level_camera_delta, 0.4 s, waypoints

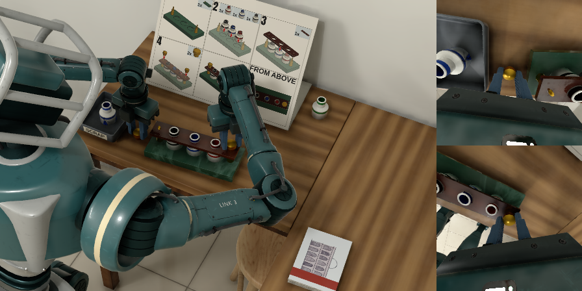R 55 1323 1158, -1 100 -1, 96 1 30, 26. L -181 1387 1247, 0 100 0, 85 0 -52, 26. Base. Camera 1412, 1 76 65, 100 -2 0

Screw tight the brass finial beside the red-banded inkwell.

R500500500500574500497 L500500500500500500496 B500500500
